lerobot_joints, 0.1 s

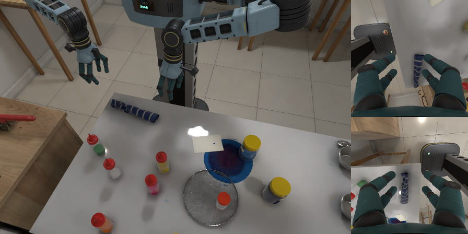R joints 89 71 -98 139 -98 79 72, 336 -197 140, 5 9 -99, -100 5 -5, 55, tips 19 -35 132, 19 36 131, -19 36 131, -19 -36 131. L joints 108 47 -116 137 -97 67 83, 337 108 140, 10 -9 -99, 99 -11 11, 56, tips 19 36 131, 19 -36 131, -19 -36 131, -19 36 131. Torso joints 670. Base. Camera 867 312 735, -56 -20 -80, -29 96 -4
{"right_j1.pos": 89.0, "right_j2.pos": 71.3, "right_j3.pos": -97.9, "right_j4.pos": 139.4, "right_j5.pos": -98.1, "right_j6.pos": 78.6, "right_j7.pos": 71.5, "right_grip.pos": 50, "right_thumb_x.pos": 18.6, "right_thumb_y.pos": -35.5, "right_thumb_z.pos": 131.6, "right_index_x.pos": 18.6, "right_index_y.pos": 36.1, "right_index_z.pos": 131.4, "right_middle_x.pos": -18.6, "right_middle_y.pos": 35.8, "right_middle_z.pos": 131.1, "right_ring_x.pos": -18.6, "right_ring_y.pos": -36.0, "right_ring_z.pos": 131.1, "left_j1.pos": 107.8, "left_j2.pos": 46.7, "left_j3.pos": -115.6, "left_j4.pos": 136.7, "left_j5.pos": -96.5, "left_j6.pos": 67.2, "left_j7.pos": 82.6, "left_grip.pos": 50, "left_thumb_x.pos": 18.6, "left_thumb_y.pos": 36.1, "left_thumb_z.pos": 131.3, "left_index_x.pos": 18.6, "left_index_y.pos": -35.9, "left_index_z.pos": 131.0, "left_middle_x.pos": -18.6, "left_middle_y.pos": -35.8, "left_middle_z.pos": 131.3, "left_ring_x.pos": -18.6, "left_ring_y.pos": 36.0, "left_ring_z.pos": 130.9, "t1.pos": 670.2, "forward.pos": 0.0, "left.pos": 0.0, "turn_left.pos": 0.0}

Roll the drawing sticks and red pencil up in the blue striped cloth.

{"right_j1.pos": 90.2, "right_j2.pos": 77.5, "right_j3.pos": -96.5, "right_j4.pos": 142.0, "right_j5.pos": -96.1, "right_j6.pos": 79.2, "right_j7.pos": 66.8, "right_grip.pos": 50, "right_thumb_x.pos": 18.6, "right_thumb_y.pos": -35.0, "right_thumb_z.pos": 131.6, "right_index_x.pos": 18.6, "right_index_y.pos": 36.4, "right_index_z.pos": 131.4, "right_middle_x.pos": -18.6, "right_middle_y.pos": 35.9, "right_middle_z.pos": 131.1, "right_ring_x.pos": -18.6, "right_ring_y.pos": -36.4, "right_ring_z.pos": 131.1, "left_j1.pos": 110.4, "left_j2.pos": 53.0, "left_j3.pos": -115.7, "left_j4.pos": 141.8, "left_j5.pos": -97.1, "left_j6.pos": 68.5, "left_j7.pos": 82.8, "left_grip.pos": 50, "left_thumb_x.pos": 18.6, "left_thumb_y.pos": 35.8, "left_thumb_z.pos": 131.1, "left_index_x.pos": 18.6, "left_index_y.pos": -36.1, "left_index_z.pos": 130.6, "left_middle_x.pos": -18.6, "left_middle_y.pos": -36.1, "left_middle_z.pos": 130.7, "left_ring_x.pos": -18.6, "left_ring_y.pos": 36.1, "left_ring_z.pos": 130.9, "t1.pos": 670.2, "forward.pos": -0.2, "left.pos": -0.2, "turn_left.pos": 0.0}
